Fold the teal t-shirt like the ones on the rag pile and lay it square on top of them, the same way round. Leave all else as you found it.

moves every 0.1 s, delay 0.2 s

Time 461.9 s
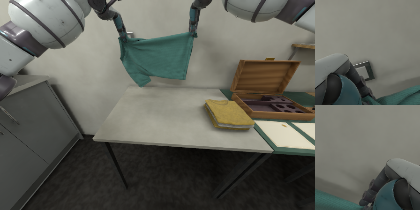C535 R552495438508592537520462590000t521546654i531565656m506563654e608496307 L453504443524589539514537408000t519454654i530438655m504439655e384523316 E503535

R502502520503501499500 L503510520503499501500e508503504
R502504521503500500500 L502511521503499500500e508503504
R501508522503500500500 L501512522503499500500
R502511523503500499500 L500513522
R500515522503500499500 L501514522502499500500
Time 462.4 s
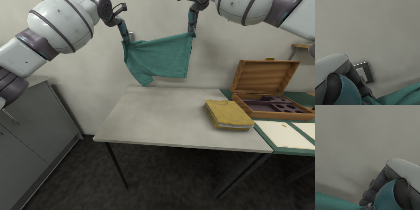C535 R553495448509591541520458588000t521546654i531565656m506563654e603497311 L455509453523587543515541410000t519454654i530438655m504439655e389524319 E503535

R501517519 L500513519503499500500
R500517513502500500500 L501513513
R501514507502500500500 L499512506502499500500
R500513498 L499513499
R500512492 L499512492500500500500
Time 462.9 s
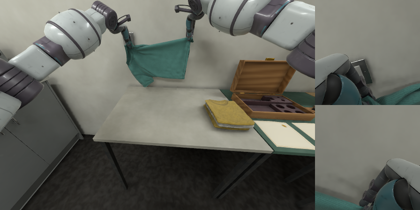C535 R553503458510589544520455587000t521546654i531565656m506563654e597502315 L455516463522586546516544411000t519454654i530438655m504439655e394528322 E503535

R499512486499500500500e516502493 L499512486e484507492
R500512481 L499512481e481505491
R500512477 L499513478499500500500
R500512475498500500500 L499512476498501500500
R499513476 L499513476
